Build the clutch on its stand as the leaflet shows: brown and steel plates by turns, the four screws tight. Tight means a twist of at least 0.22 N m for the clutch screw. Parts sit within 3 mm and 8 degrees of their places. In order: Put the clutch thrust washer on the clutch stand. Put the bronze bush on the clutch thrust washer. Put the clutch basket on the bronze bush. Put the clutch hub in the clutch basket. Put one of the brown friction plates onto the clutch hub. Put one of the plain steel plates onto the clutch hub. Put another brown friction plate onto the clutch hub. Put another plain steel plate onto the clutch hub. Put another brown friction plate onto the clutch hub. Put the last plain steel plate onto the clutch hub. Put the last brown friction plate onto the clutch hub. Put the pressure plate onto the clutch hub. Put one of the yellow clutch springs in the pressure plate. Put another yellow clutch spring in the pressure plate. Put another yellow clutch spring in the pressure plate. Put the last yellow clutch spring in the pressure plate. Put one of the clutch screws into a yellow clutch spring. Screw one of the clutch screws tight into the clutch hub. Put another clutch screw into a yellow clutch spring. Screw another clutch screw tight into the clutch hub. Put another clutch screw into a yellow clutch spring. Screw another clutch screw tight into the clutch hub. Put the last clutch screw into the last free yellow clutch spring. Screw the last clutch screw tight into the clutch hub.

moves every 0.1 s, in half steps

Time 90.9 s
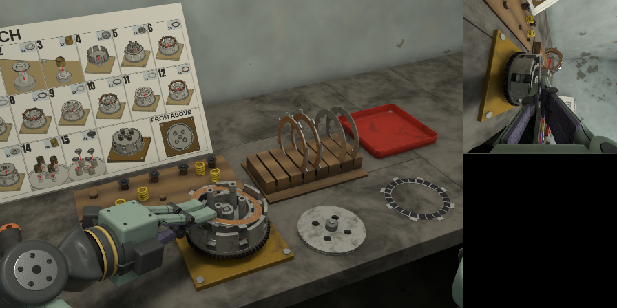C535 R487610373567528569519404520001e490641267

hold
hold
R500500500500500500514
R500500500500500500503
hold
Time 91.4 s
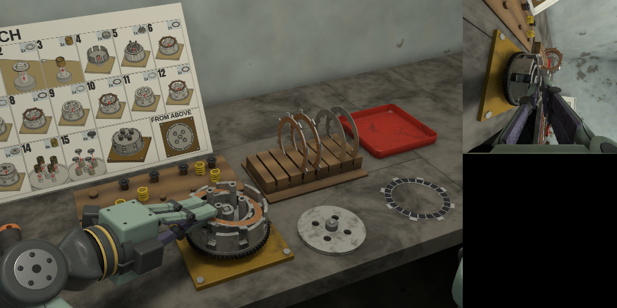C535 R487610373567528569519404520008e490641267

hold
hold
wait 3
R496496494
R491494489
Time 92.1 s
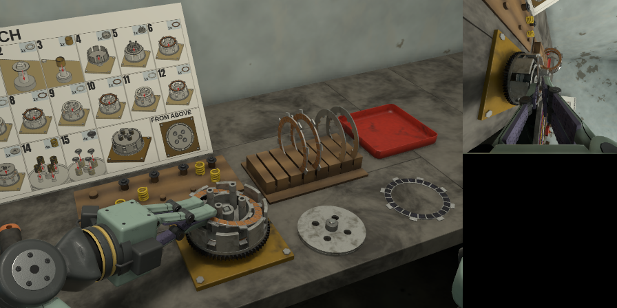C535 R486610373567528569519404520008e490640267

R488494485
R488494485
R489494488
R489494488
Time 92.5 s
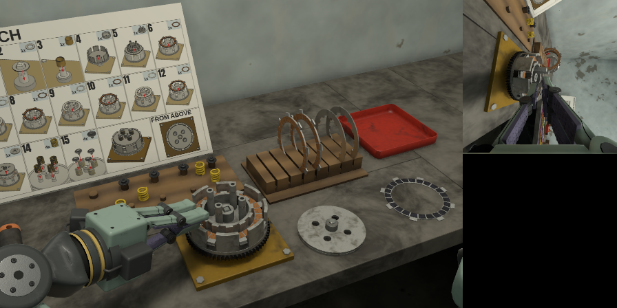C535 R484608370567528569519404520008e489639266

hold
R497500497
hold
hold
R499494502497502503500
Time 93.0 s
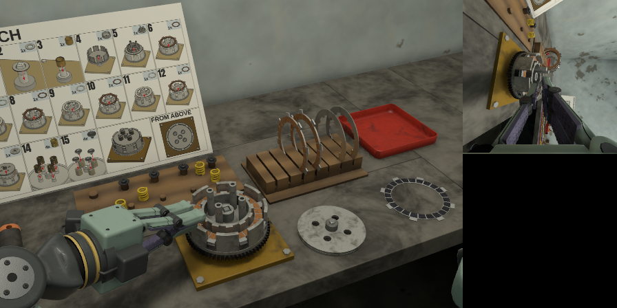C535 R483608369567528569519404520008e489639266

R499486504493502508500
R498474506490504516500
R497464508487508521500
R503462516483510526500
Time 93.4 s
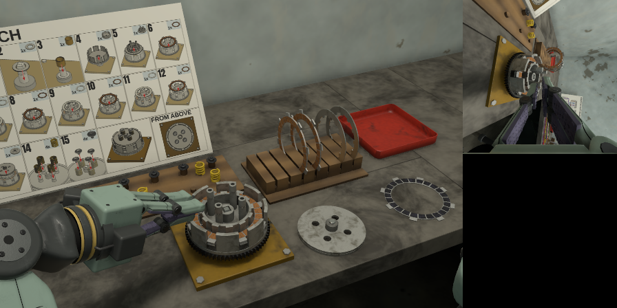C535 R482603370566539564530408526008e482629267

R511464523482508528505
R526474534482508528500
R542482544482510528503
R554488552483510526500
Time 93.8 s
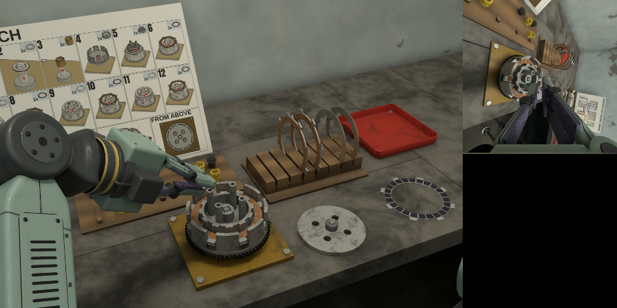C535 R488597377559561553550421535008e472611273

R557490557483508526504
R560492560482508528500e471424573
R562490561482508528500
R561490558483508526500
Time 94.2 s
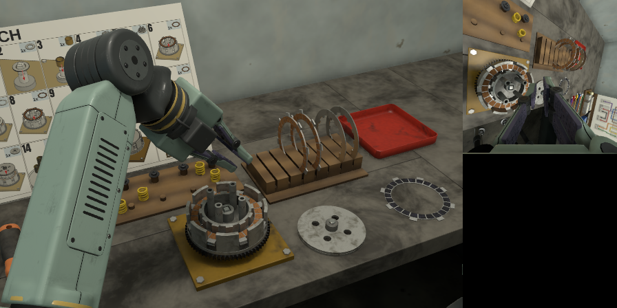C535 R501595390548578539567438541012e466594288

R559490558482508528500
R559492558482510528500
R562490559482510528505
R561494558483508526500
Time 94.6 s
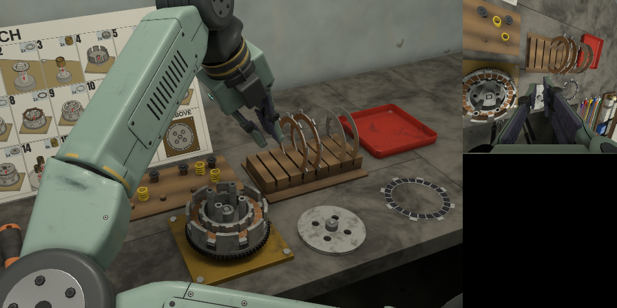C535 R514593403533591524581459543012e467575310

R561496558485508527500
R560498560486508523496
R564500562487508521500
R562502561489506520500
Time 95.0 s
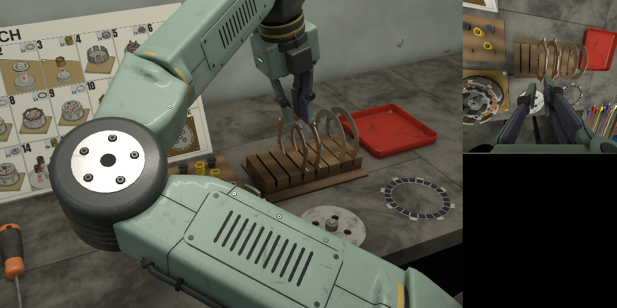C535 R527593416517598511589479541014e476561333

R559502562489506520500
R559504562490506518500e567478594
R559508558490504516500
R549512548494504513500
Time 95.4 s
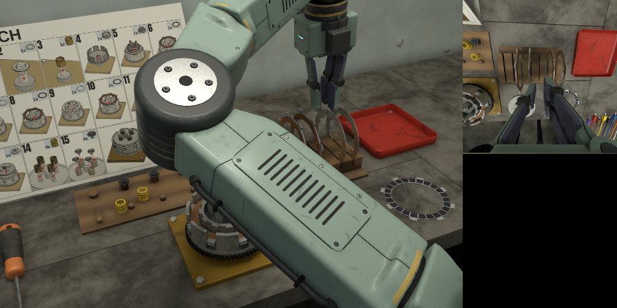C535 R540594429505600502592495538014e491555353

R532512536497504509500
R516512520498502506500
R506510506
R502508501
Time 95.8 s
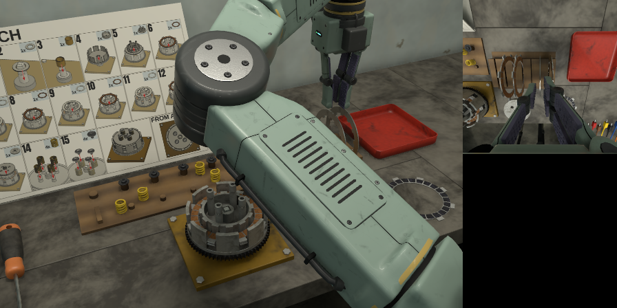C535 R545596434500600500593500537014e497554359

hold
hold
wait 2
R500502500
R500506500
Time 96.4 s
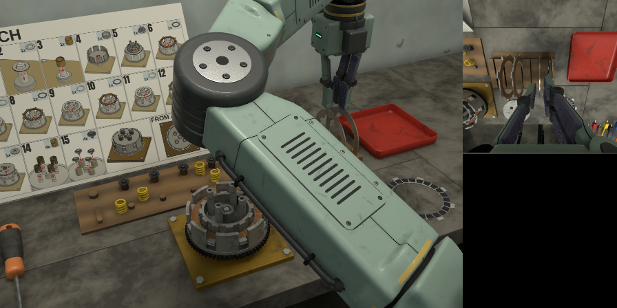C535 R545597434500600500593500537014e497555359

R500514500
R500520500
R500524500
R498522499
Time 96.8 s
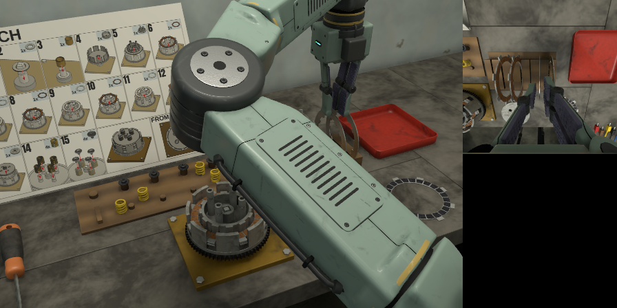C535 R545601434500600500593500537014e496557359

R498516499
R500510500
R500506500
hold
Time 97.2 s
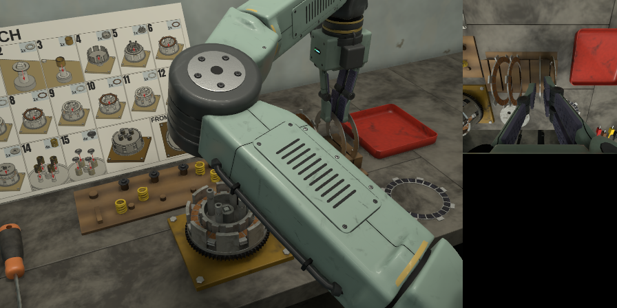C535 R545603434500600500593500537014e495558359

hold
hold
R500500500500500500486
hold
hold
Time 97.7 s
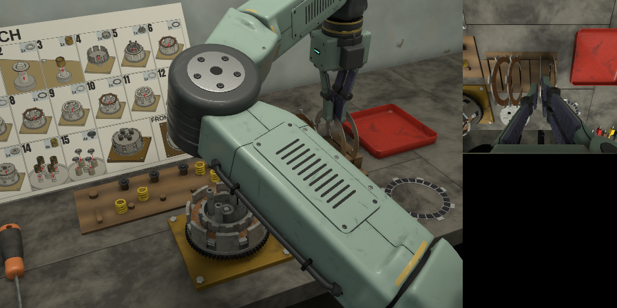C535 R545603434500600500593500537002e495558359

hold
hold
hold
hold
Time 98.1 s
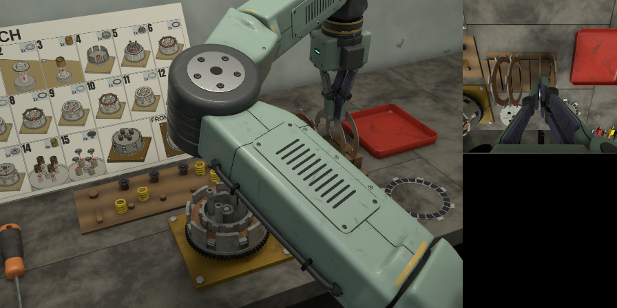C535 R545603434500600500593500537001e495558359

hold
hold
hold
R500494500
R499488502
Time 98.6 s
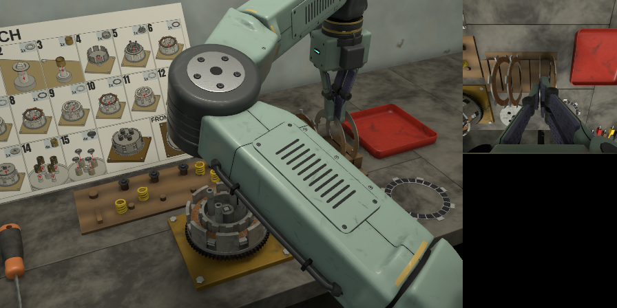C535 R545603434500600500593500537001e495558359

R500476500
R500466500
R500450500
R498438499
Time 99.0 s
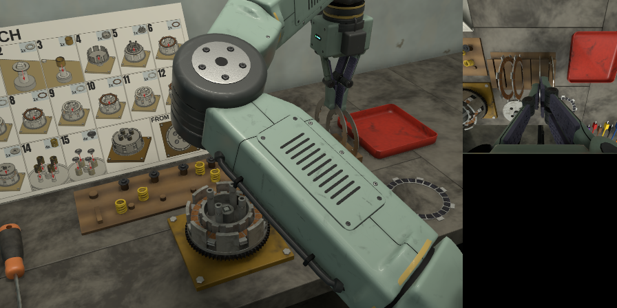C535 R544596434500600500593500537001e497554359

R499432497
R497428497501500498500
R492432491503500492500
R486446485507498485500
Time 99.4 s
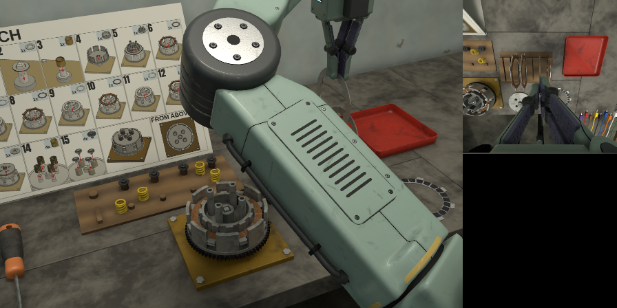C535 R544581433503600501593497537001e499548358

R480458478511496479500
R474464472513496473500
R465472465515496469500
R460482461513498468500
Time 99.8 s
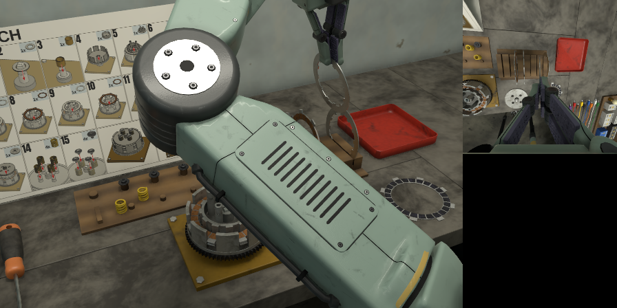C535 R538573427521597511589477538001e488551346

R451492458513498468500
R444502454515496469500
R437510449515496469500e437582418
R432514445515496469500
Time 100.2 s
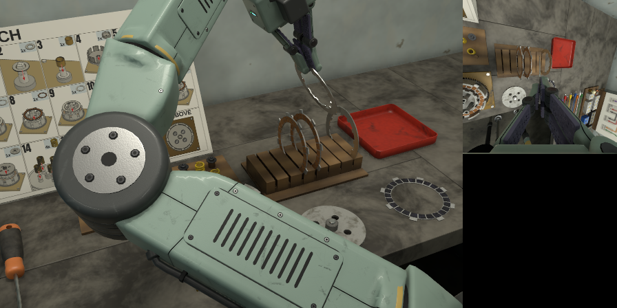C535 R526572417541588523580453536001e474564329

R431516447513498468500
R433518448513498468500
R431520447515496469500
R433520448515496469500
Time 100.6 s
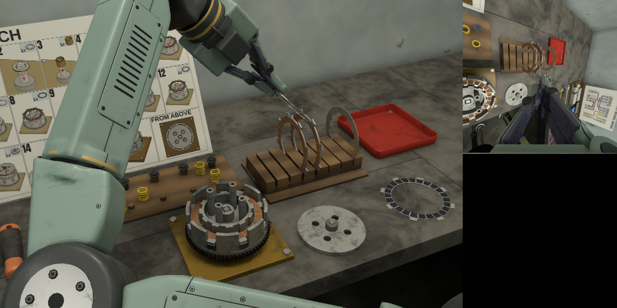C535 R511576405560573534566432532001e466584311

R436522447515498469500
R438526447515498469500
R440528446514498471500
R443530443511498472500
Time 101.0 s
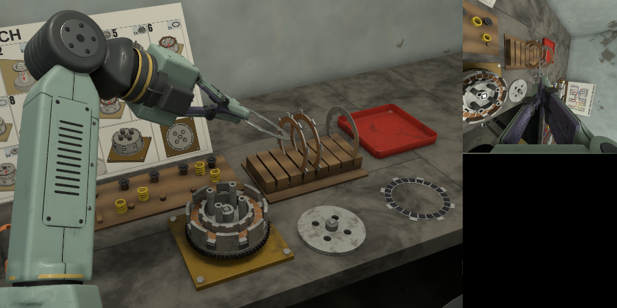C535 R498581394573553542548415524001e467604297

R446536440511496472500
R453542440513498475500
R462546445511498479500
R465546452509498480500
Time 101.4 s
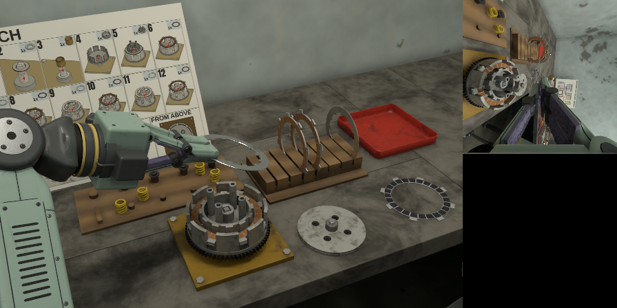C535 R488590381581534549530406517001e473622286

R475542466505500485500
R484540480503500492500
R494530492501500498500
R499518496
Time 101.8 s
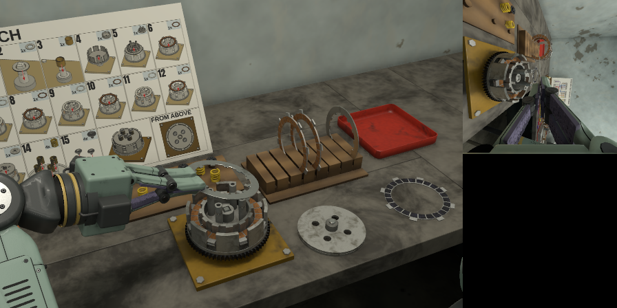C535 R484598376583526550522404514001e478630282

R500508500
hold
hold
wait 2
R502502501
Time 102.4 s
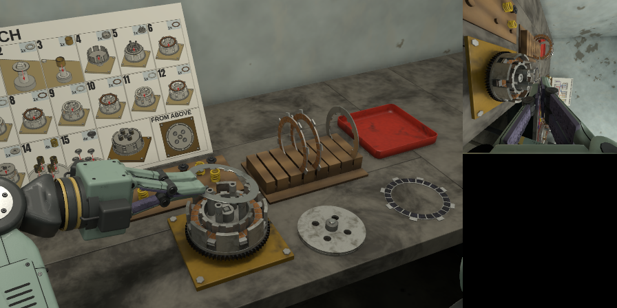C535 R484599376582527550523404514001e478631282

R504506499
R504510499
R504510499
R506510500
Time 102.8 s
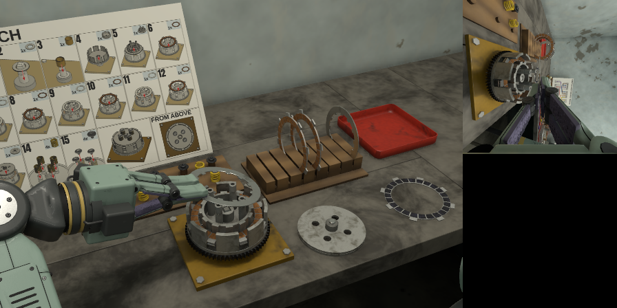C535 R485601376582527550523404514001e479632282

R506510502502500501500
R504510501
R503510499
R503512499
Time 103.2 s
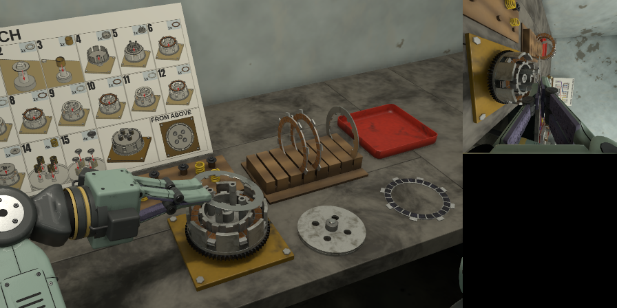C535 R486603376582527550523404513001e480634282

R500512500
R498512499
R498510499
R499510502
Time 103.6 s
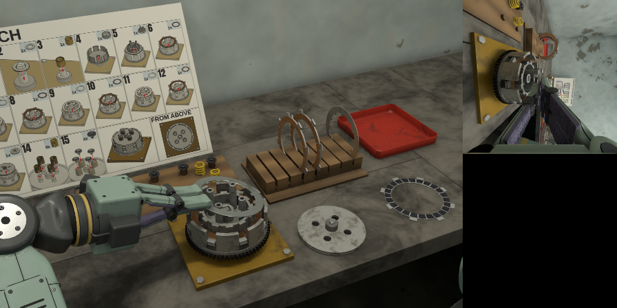C535 R486606376582526550523404513001e481635282

R499510502
R500510500
R501510498
R500512500
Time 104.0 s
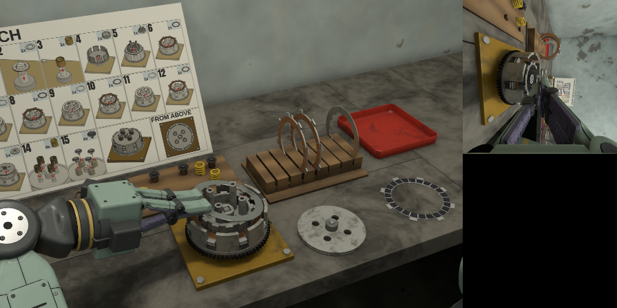C535 R486608376582526550523404513001e482636281

R500512500
R500510500
hold
hold
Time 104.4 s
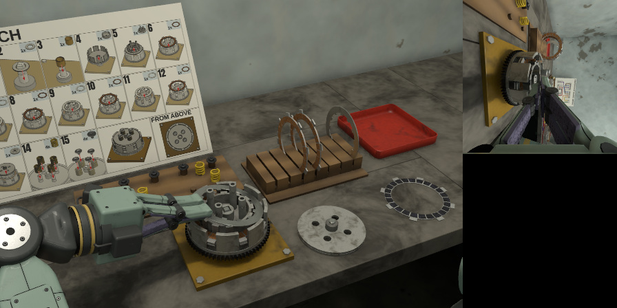C535 R486610376582527550523404513001e482638281

hold
R499500502
R499502504
hold
hold
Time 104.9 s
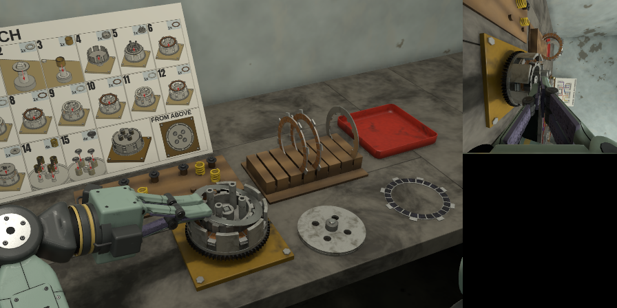C535 R485610376582527550523404513001e482637282

hold
R500500500500500500514
hold
R500500500500500500505
hold
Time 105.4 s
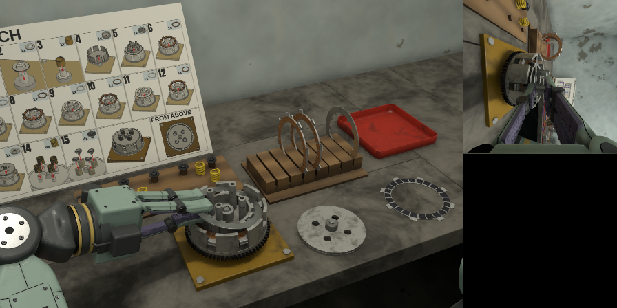C535 R485610376582526550523404513019e482637282

hold
hold
hold
hold
hold
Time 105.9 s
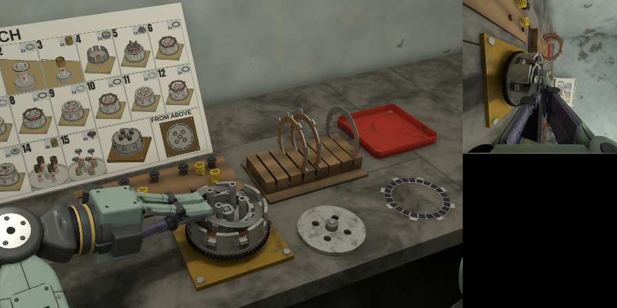C535 R485610376582527550523404513006e482637282

R493498496
R485494493
R482494490
R484494490
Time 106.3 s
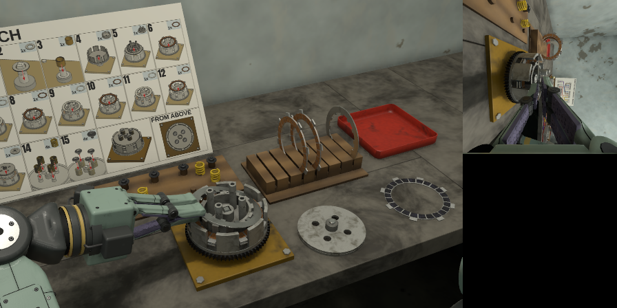C535 R483610375582527550523404513006e482636281

R484496490
R486496491
R491498495
R496498499
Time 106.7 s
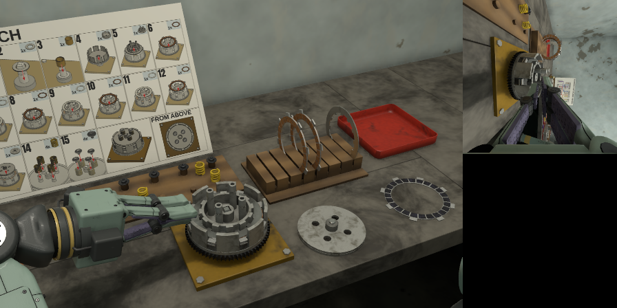C535 R480609373582527550523404513006e481635281

hold
hold
R499494502499500504500
R497484503495500509500
R497470503490502518500
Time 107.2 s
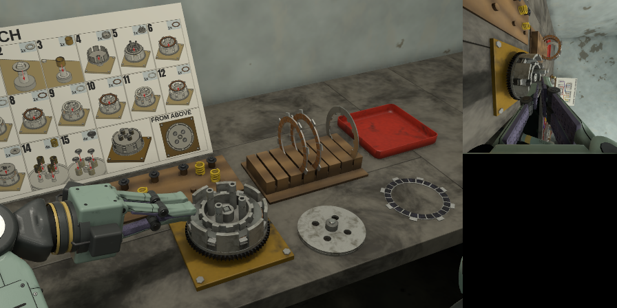C535 R480607374582530550526405515006e479632281

R498462506488502523503
R504462514487502527500
R511466523485504531500
R523472531485504531500
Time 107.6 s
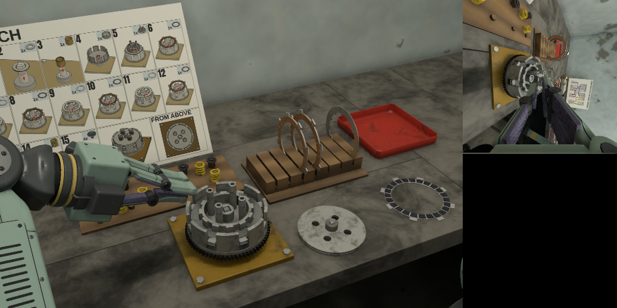C535 R481599376575550544545414523008e472618284

R535480539485504531500
R544488546483504530500
R547492549485502531504
R549492550485502531500
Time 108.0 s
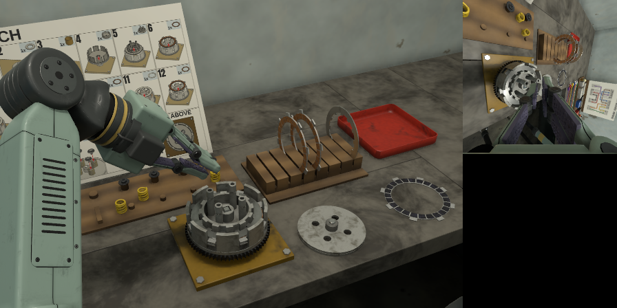C535 R489596386562571534564430531009e467604292

R547490548486504529500
R545490547486504529500e493434563
R545490547485502531500
R547490548485502531500e505418567
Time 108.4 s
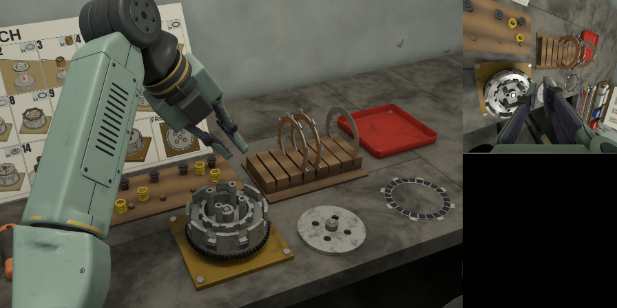C535 R499594396544586524579450536012e465588305

R547488548485504531500e512400559
R549490550486504529505
R550494553486502529500
R550500557487502527500
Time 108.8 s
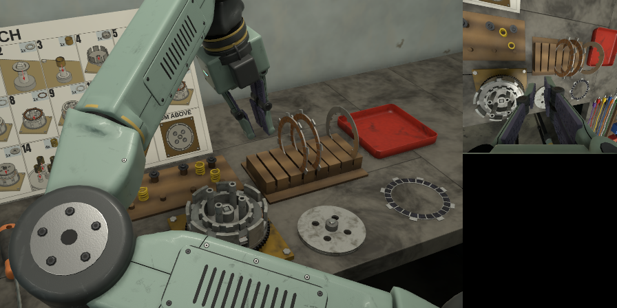C535 R510592407524596512588473538018e470569321

R553502562489504526496
R556504565489504526500
R553508562490502524500
R542512550492502518500
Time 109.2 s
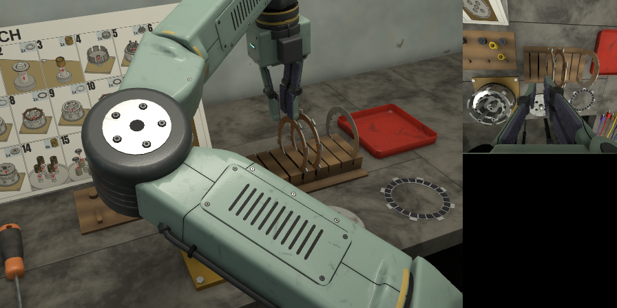C535 R521593421506600503592493538014e480559341

R532514538496502513500
R518512523
R508510509499500502500
hold
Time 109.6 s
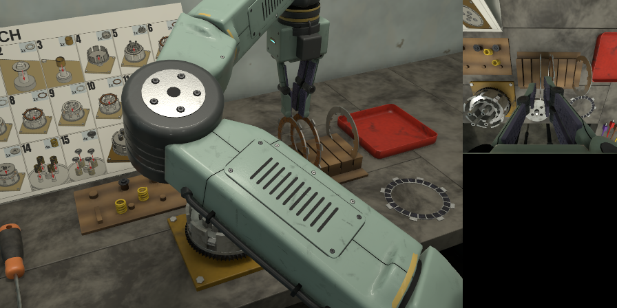C535 R526596426500600500593500537014e486557348

R500504500
hold
hold
hold
R501502498
